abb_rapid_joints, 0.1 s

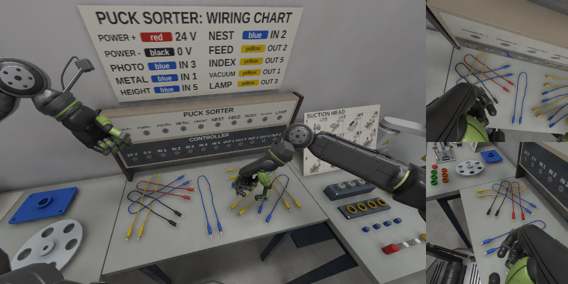R joints 82 34 -82 100 115 -75 -1, 355 -35 181, -57 -8 -82, 22 95 -24, 13, tips 17 27 107, 17 67 108, 6 43 74, -10 40 66, -21 39 60. L joints 123 89 -96 115 119 -91 105, 351 300 331, -4 -87 -49, -37 -44 82, 13, tips 17 -27 107, 17 -67 108, 6 -43 74, -10 -40 66, -22 -39 60. Torso joints 468. Base. Head 13 40. Camera 106 21 597, 74 17 -64, 23 -97 0
T_ROB_R: MoveAbsJ [81.7,34.3,-82.2,100.1,115.3,-74.5,-0.6], vmax, fine, tool0;
T_ROB_R: g_MoveTo 13.2;
T_ROB_R: Set_thumb [16.8,27.1,106.8];
T_ROB_R: Set_index [17.4,67.0,107.6];
T_ROB_R: Set_middle [6.1,43.5,74.0];
T_ROB_R: Set_ring [-9.8,40.3,65.9];
T_ROB_R: Set_little [-20.9,39.2,59.7];
T_ROB_L: MoveAbsJ [122.8,89.4,-96.4,115.3,119.1,-90.5,105.3], vmax, fine, tool0;
T_ROB_L: g_MoveTo 13.1;
T_ROB_L: Set_thumb [16.8,-27.1,106.8];
T_ROB_L: Set_index [17.4,-66.9,107.6];
T_ROB_L: Set_middle [6.1,-43.5,74.0];
T_ROB_L: Set_ring [-9.8,-40.4,66.1];
T_ROB_L: Set_little [-21.6,-39.1,59.6];
Set_torso [468.4];
Set_base [0.0,0.0,0.0];
Set_head [13.0,40.0];

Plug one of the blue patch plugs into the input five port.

T_ROB_R: MoveAbsJ [74.3,22.5,-82.3,87.4,115.0,-78.3,-22.8], vmax, fine, tool0;
T_ROB_R: g_MoveTo 13.0;
T_ROB_R: Set_thumb [16.8,27.0,106.8];
T_ROB_R: Set_index [16.7,66.6,107.7];
T_ROB_R: Set_middle [6.0,43.5,74.2];
T_ROB_R: Set_ring [-9.9,40.3,65.2];
T_ROB_R: Set_little [-21.4,39.1,59.0];
T_ROB_L: MoveAbsJ [122.9,89.4,-96.4,115.3,119.2,-90.6,105.3], vmax, fine, tool0;
T_ROB_L: g_MoveTo 13.0;
T_ROB_L: Set_thumb [16.8,-27.0,106.8];
T_ROB_L: Set_index [16.7,-66.6,107.7];
T_ROB_L: Set_middle [6.1,-43.5,74.2];
T_ROB_L: Set_ring [-9.9,-40.5,65.5];
T_ROB_L: Set_little [-21.4,-39.1,59.7];
Set_base [-0.1,0.1,0.0];
